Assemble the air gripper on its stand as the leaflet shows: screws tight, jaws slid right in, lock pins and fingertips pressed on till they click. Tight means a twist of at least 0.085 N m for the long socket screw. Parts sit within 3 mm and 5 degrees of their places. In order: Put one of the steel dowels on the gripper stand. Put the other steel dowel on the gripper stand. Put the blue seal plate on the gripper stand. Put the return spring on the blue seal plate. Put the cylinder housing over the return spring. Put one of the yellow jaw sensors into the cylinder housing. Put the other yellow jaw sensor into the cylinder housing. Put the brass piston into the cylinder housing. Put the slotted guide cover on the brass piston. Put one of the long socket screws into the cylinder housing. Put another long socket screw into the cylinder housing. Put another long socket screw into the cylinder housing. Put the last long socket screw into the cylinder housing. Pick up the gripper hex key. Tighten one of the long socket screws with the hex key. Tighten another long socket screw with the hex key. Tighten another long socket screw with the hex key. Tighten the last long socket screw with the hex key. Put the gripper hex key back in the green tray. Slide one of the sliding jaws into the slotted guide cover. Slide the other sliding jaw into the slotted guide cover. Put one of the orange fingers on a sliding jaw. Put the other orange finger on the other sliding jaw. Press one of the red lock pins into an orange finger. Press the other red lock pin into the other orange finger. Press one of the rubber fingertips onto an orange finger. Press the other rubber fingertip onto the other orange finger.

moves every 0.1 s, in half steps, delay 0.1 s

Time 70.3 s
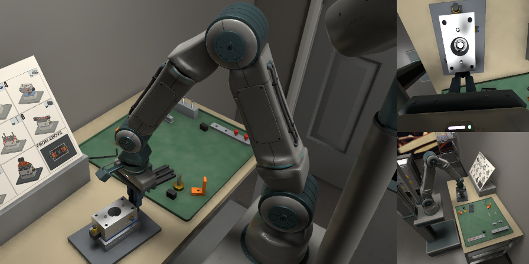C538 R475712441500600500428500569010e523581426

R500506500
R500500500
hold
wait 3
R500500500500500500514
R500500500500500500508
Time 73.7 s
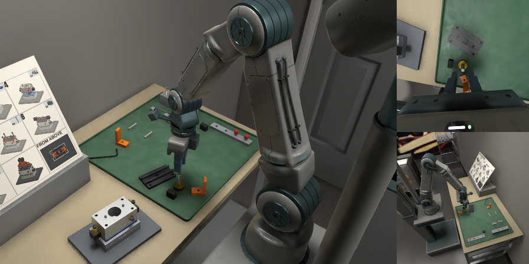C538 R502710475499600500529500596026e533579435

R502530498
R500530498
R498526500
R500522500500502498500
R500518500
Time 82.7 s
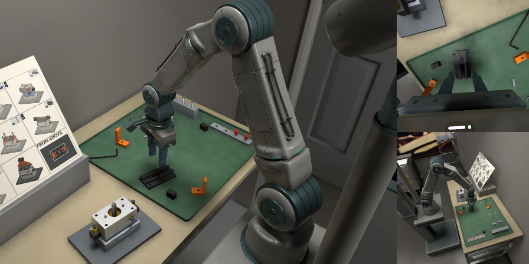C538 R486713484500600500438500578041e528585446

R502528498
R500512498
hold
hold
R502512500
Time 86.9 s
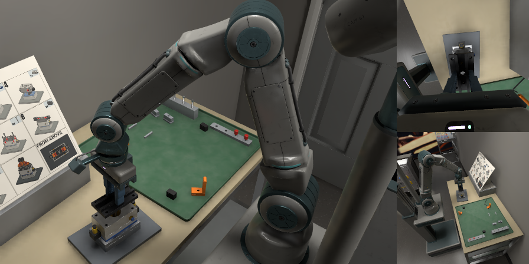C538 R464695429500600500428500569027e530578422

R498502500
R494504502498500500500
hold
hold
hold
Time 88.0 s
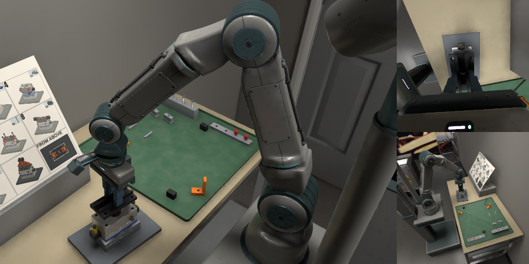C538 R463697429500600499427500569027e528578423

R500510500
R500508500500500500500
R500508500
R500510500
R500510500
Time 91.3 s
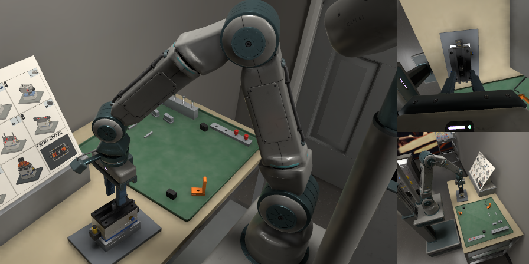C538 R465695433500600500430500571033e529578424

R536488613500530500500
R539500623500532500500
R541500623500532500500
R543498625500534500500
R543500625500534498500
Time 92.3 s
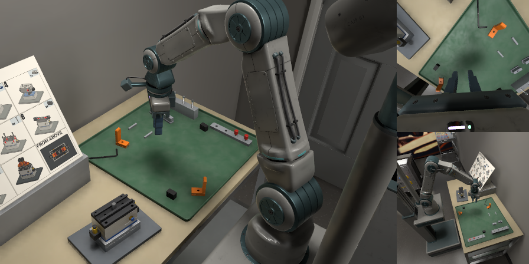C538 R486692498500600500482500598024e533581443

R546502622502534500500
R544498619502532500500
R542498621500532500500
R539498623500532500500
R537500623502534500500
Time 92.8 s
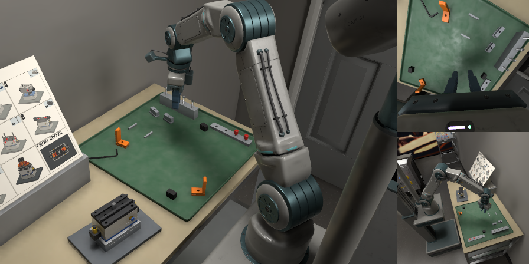C538 R497692531500600499513501599024e532590460

R539502623502534500500
R540504619500532500500
R539514607500528500500
R532526586502522500500
R520544554502514500500
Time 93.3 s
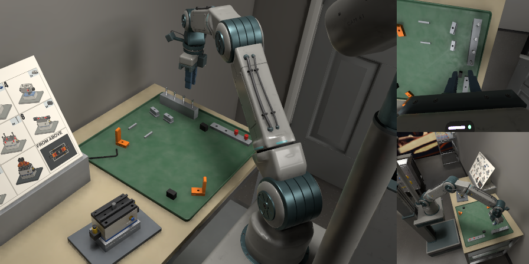C538 R508694563500600499541501591024e532608480

R508556523502506500500
R502550506
R500534500
R500516500
R500504500
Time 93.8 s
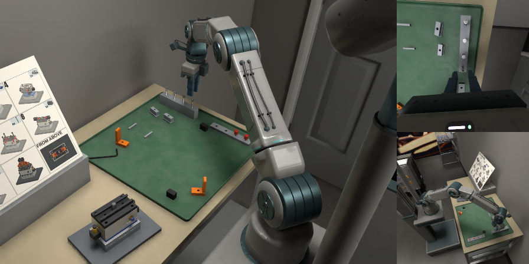C538 R510705568500600500545500589024e532618487

hold
hold
R500510500
R500522500
R498530500
R498530500
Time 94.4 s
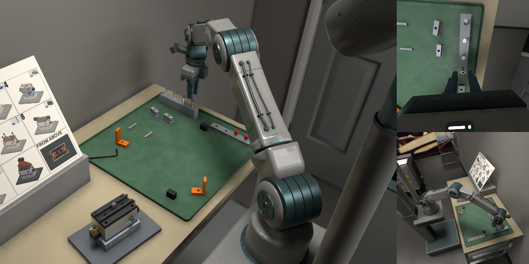C538 R510709568500600500545500589024e531619488

R500528500
R500520500
R500510500
hold
hold
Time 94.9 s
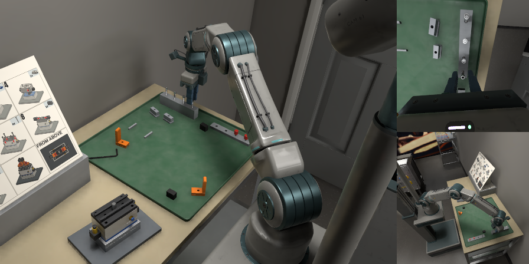C538 R510714568500600500545500589024e531622489

R500500500500500500476
hold
hold
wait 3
R500482498
R500464498
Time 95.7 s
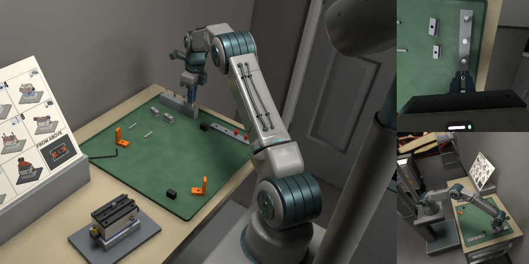C538 R510714568500600500545500589009e531622489

R500450498
R500440498
R500420500
R500400500
R498388494
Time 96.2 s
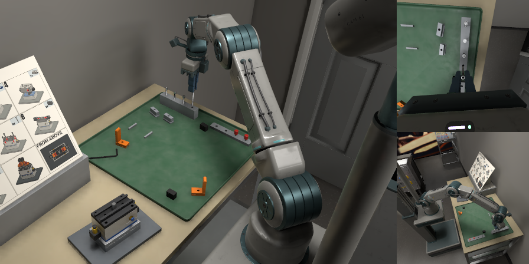C538 R509699568500600500545500589009e532615486

R493390479500502500500
R478426438500504500500
R463470395498508500500e482420415
R453494374498508500500e481422404
R451500372500508498500e491432407
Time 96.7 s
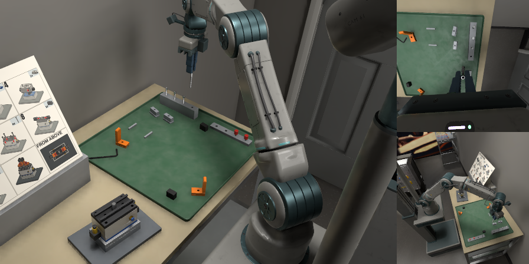C538 R505677555499600500548500588009e532600472

R457498373500508498500
R457496373498508500500
R457496373498508500500
R457500373498508500500
R457500371498508500500
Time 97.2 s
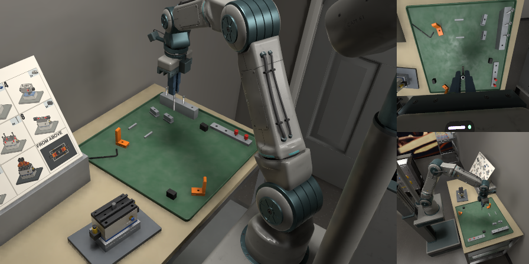C538 R493677520500600501555499584009e532584448

R457500369500508500500
R457500373500508500500
R457498375498510500500
R455498376498510500500
R453496376498508500500
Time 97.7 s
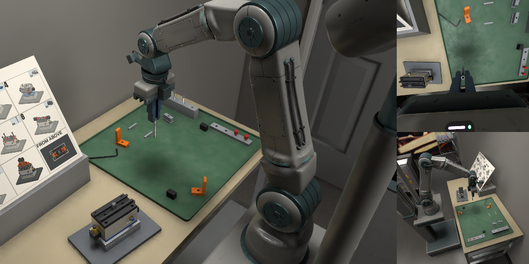C538 R481677485500600501562499579009e537577430

R453496374498508500500
R457498377500508500500
R460502385500508502500
R465512397498506502500
R475530430498504500500
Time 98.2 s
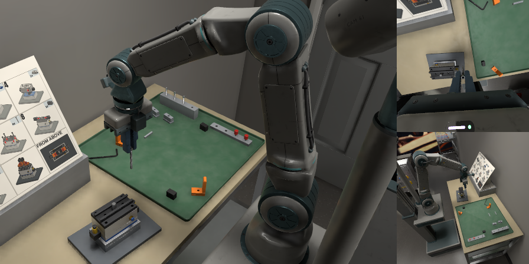C538 R469677451500600501568499574009e540574420

R487546461
R495544484
R498532496
R502518500
hold
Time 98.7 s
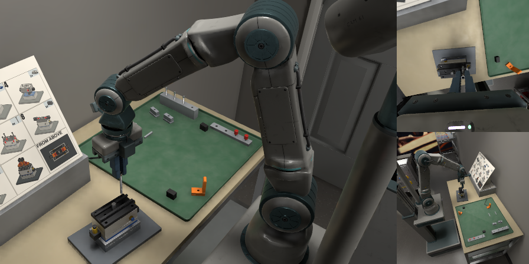C538 R465686440500600500569500572009e534576419

hold
hold
hold
R500504502
R500508504
R500510502500502500500
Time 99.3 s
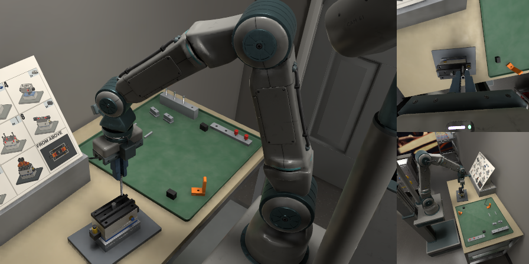C538 R466687441500600500569500572009e534576420

R500510500
R500510500
R500512500
R500512500
R500510500
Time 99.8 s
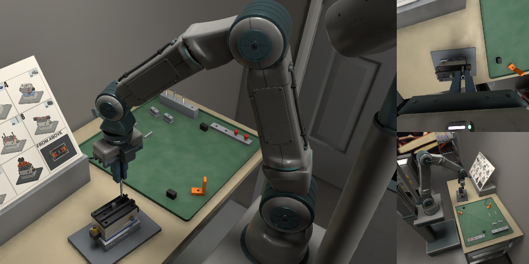C538 R466690441500600500570500572009e532577420

R500510500
R502510500
R502512500
R500512500
R498510500
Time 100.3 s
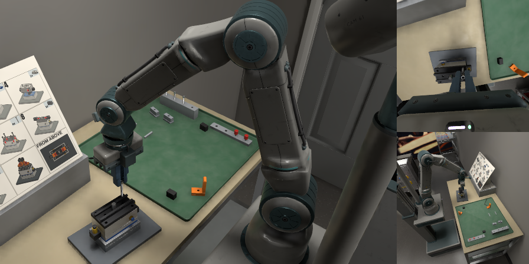C538 R466693441500600500570500572009e530577421

R500510500
R502510500
R500510500
R500512500
R500512500
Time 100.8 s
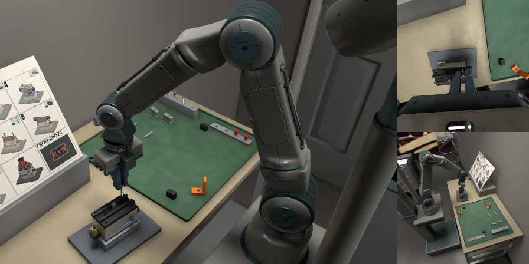C538 R466696441500600500570500572009e528578421

R500510500
R500510500
R500512500
R500512500
R500510500
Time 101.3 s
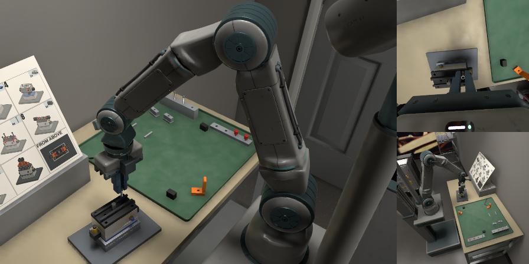C538 R466699441500600500570500572009e526579422

R500510500
R500510502
R500510502
R502512500
R500512500
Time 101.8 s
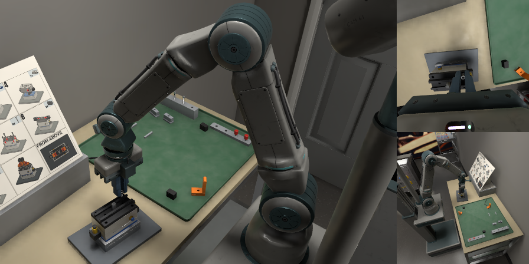C538 R465702441500600500570500572009e524580423

R500510500
R500506500
hold
hold
R500500500
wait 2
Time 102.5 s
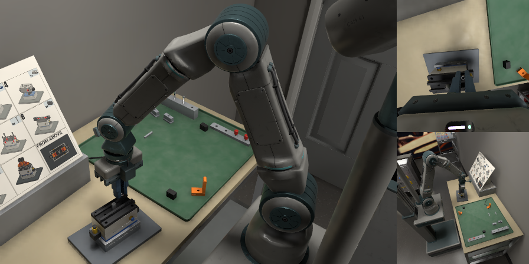C538 R465704441500600500570500572008e523581423

hold
R500500500500500500515
R500500500500500500508
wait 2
R500494502
R500478502
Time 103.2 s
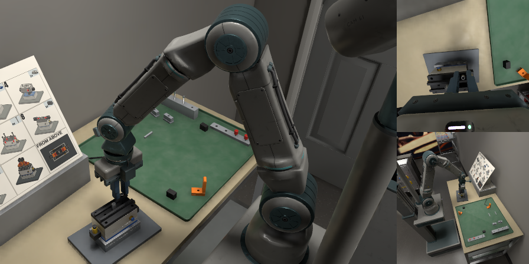C538 R465704441500600500570500572016e523581423

R503458510
R510440533
R518440563500502500508
R529466600500504500500
R535494625500506500500
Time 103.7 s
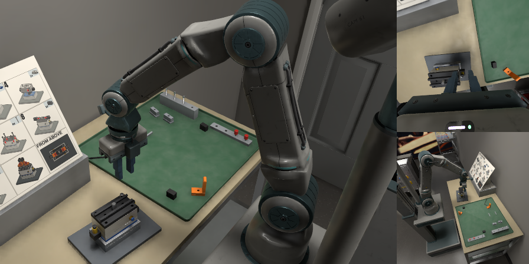C538 R468692451499600500570500571024e531577423

R537502631500506500500
R537502629500504500500
R535500627502504500500
R535500629502506498500
R537500629500506498500
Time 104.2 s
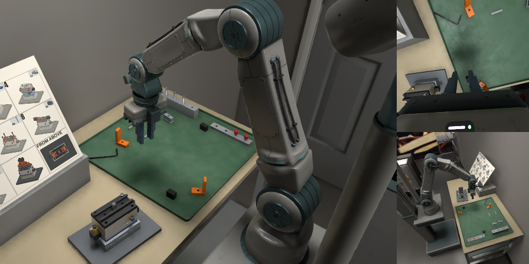C538 R478692486500600500574500568024e530580435

R541500629500506500500
R539502627
R537502625502504500500
R537502625502506500500
R539500625500506500500
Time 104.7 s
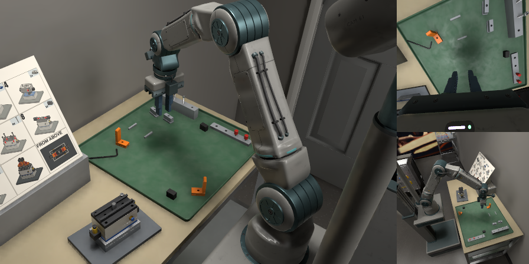C538 R488692521500600500577500564024e527589453

R539500625500506500500
R539500627502506500500
R539500625502506500500
R538504619
R532512611502504500500
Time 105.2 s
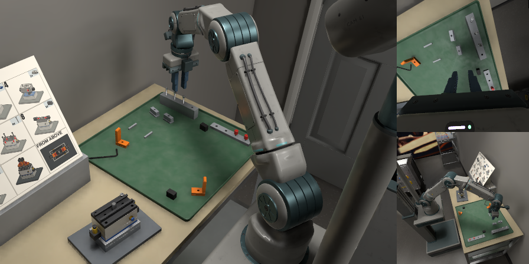C538 R499692555500600500580500560024e527604474

R524526590502504500500
R512548555
R504558524
R500548506
R498530500
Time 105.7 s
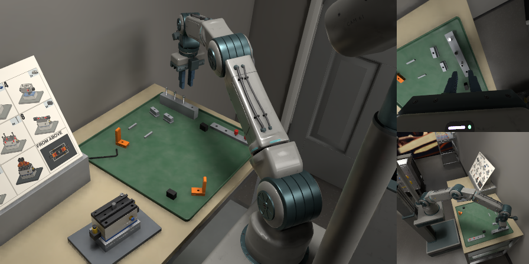C538 R504702572500600500581500558024e529624490

R498514500
hold
hold
R500510498
R500522498500502500500
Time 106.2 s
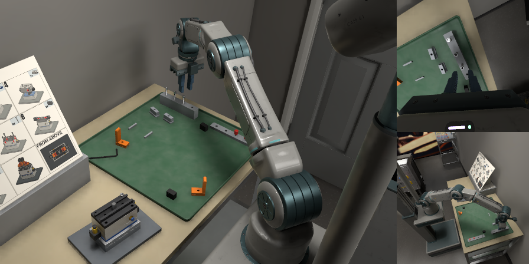C538 R503705572500600500581500558024e528625490

R500530500
R500530502
R500526500
R500520500
R500512500
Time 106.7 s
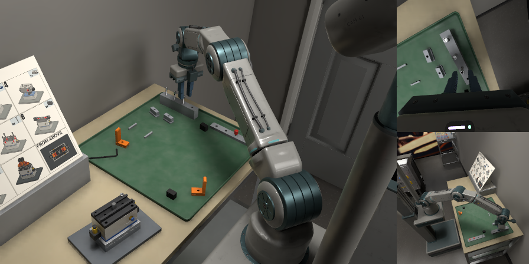C538 R503713572500600500582500558024e528628491

hold
hold
R500498500500500500476
hold
hold
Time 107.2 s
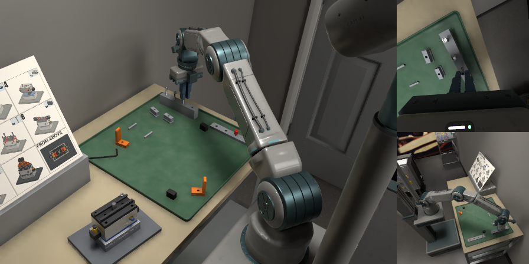C538 R503714572500600500582500558009e528629492

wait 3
R500484500
R500466500
R500452498
R500444498
R500428500
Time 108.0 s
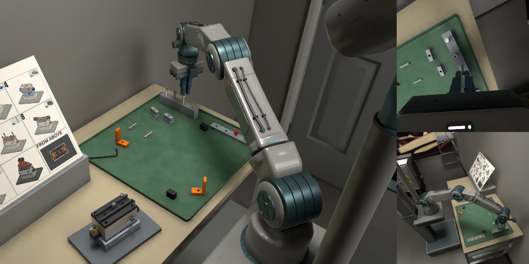C538 R503708572500600500582500558008e528626490

R500412500
R500394494
R499390480
R490420441500498500500
R483460403498496500500
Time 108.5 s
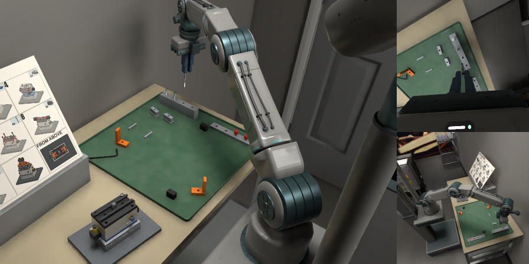C538 R503683570500600501582500558008e530617486

R478484380498494500500
R477494376500494500500
R477500374500496500500
R475500372498496500500
R473500376498494500500
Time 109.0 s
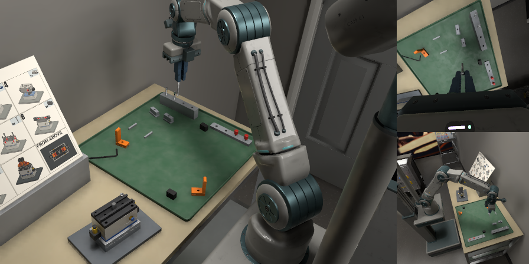C538 R498677540500600501579500561008e531592462

R471498378498494500500
R473496376498496498500
R475496374500496498500
R475496372500494500500
R473496374498494500500
